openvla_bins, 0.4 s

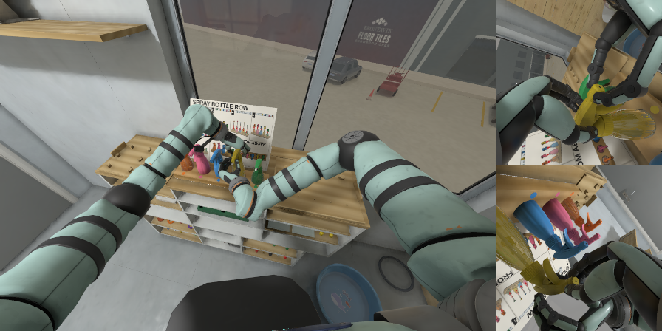R -55 -15 600, 19 -71 68, -98 -6 21, 9, tips 13 28 104, 20 49 105, 6 50 105. L -41 -47 639, 5 39 92, -99 -13 11, 33, tips 13 -17 104, 17 -62 106, 4 -62 105. Base. Head -6 45. Camera 632, 0 -68 -73

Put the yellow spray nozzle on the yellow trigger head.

128 128 128 128 128 128 52 127 123 129 127 132 129 128 133 129 128 128 128 128 128 128 105 128 128 128 128 128 128 128 128 128 128 128 128 128 128
